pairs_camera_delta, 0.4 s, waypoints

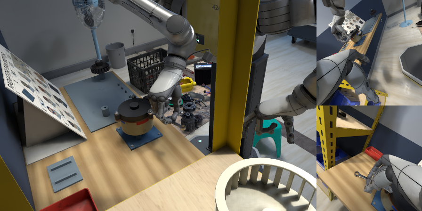R 37 44 726, 16 90 41, -70 40 -59, 0, tips 18 42 123, 19 60 123, 7 48 71, -11 45 63. L 308 82 722, 8 82 57, 95 11 -30, 104, tips 9 10 133, 26 -112 134, 7 -112 135, -11 -43 71. Base. Camera 553, -8 -82 -56

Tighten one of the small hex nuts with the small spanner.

R: position x=+0 y=+0 z=+0 thumb thumb_x=+1 thumb_y=+7 thumb_z=-3 index index_x=+1 index_y=-7 index_z=-3 middle middle_x=+0 middle_y=+0 middle_z=-1 ring ring_x=+0 ring_y=+0 ring_z=+0 | L: position x=+0 y=+0 z=+0 grip=-1 thumb thumb_x=+0 thumb_y=+0 thumb_z=+1 index index_x=+0 index_y=+0 index_z=+0 middle middle_x=+0 middle_y=-1 middle_z=+0 ring ring_x=+0 ring_y=+0 ring_z=+0 | base forward=+0 left=+0 turn_left=+0.0
